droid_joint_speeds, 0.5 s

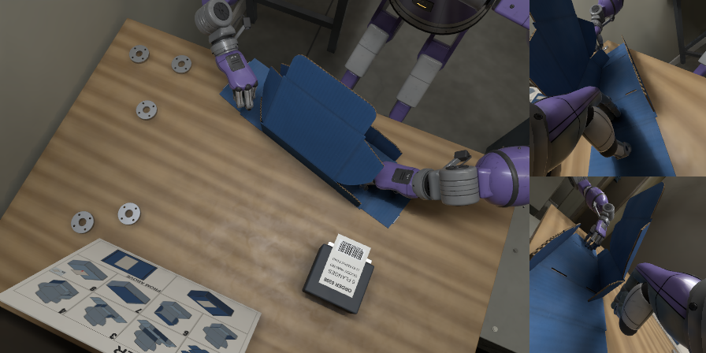R joints 32 69 -16 113 115 -36 -70, 463 -217 849, 35 33 -88, 34 83 44, 0, tips 21 44 80, 18 45 124, 6 44 74, -10 40 66. L joints 75 62 -56 114 92 -60 -41, 430 163 817, 1 0 -100, -16 99 -1, 55, tips 16 -13 124, 21 -81 125, 4 -84 125, -12 -83 122. Torso joints 367. Base. Camera 818 95 1792, -23 -17 -96, -58 82 -1

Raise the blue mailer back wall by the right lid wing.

[-0.02, 0.02, 0.03, 0.00, 0.02, -0.01, -0.01, 1.00, 0.000, 0.000, 0.000, 0.000, 0.000, 0.000, 0.000, 0.000, 0.000, 0.000, 0.000, 0.000, 0.04, 0.03, 0.04, 0.06, 0.03, -0.04, 0.07, 0.42, 0.000, 0.002, 0.000, 0.000, -0.003, 0.000, 0.000, 0.002, 0.000, 0.000, 0.000, 0.000, 0.000, 0.000, 0.000, 0.000]
